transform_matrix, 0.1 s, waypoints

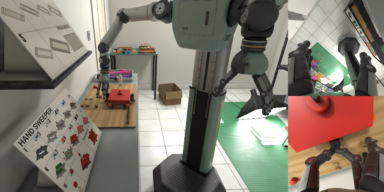R 338 -536 871, 11 5 -99, 84 53 12, 0, tips 0 -10 141, 23 81 144, 0 3 141, -23 82 143. L 455 357 1159, 0 0 -100, 0 -100 0, 126, tips 0 76 145, 23 -74 147, 0 -74 147, -23 -74 147. Base. Camera 1031 502 1400, -66 -63 -41, -69 72 0
right matrix: -0.533 0.839 0.106 0.338 0.846 0.531 0.048 -0.536 -0.016 0.115 -0.993 0.871; gripper: 0.000; thumb: 0.000 -0.010 0.141; index: 0.023 0.081 0.144; middle: 0.000 0.003 0.141; ring: -0.023 0.082 0.143
left matrix: 1.000 0.000 -0.002 0.455 0.000 -1.000 0.001 0.357 -0.002 -0.001 -1.000 1.159; gripper: 0.126; thumb: 0.000 0.076 0.145; index: 0.023 -0.074 0.147; middle: 0.000 -0.074 0.147; ring: -0.023 -0.074 0.147
base: 0.000 0.000 0.000

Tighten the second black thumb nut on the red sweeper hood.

right matrix: -0.551 0.829 0.093 0.332 0.835 0.547 0.061 -0.525 -0.001 0.111 -0.994 0.869; gripper: 0.035; thumb: 0.000 -0.028 0.145; index: 0.023 0.101 0.130; middle: 0.000 0.028 0.147; ring: -0.023 0.101 0.130
left matrix: 1.000 0.001 -0.001 0.455 0.001 -1.000 -0.001 0.359 -0.001 0.001 -1.000 1.159
base: 0.000 0.001 0.001
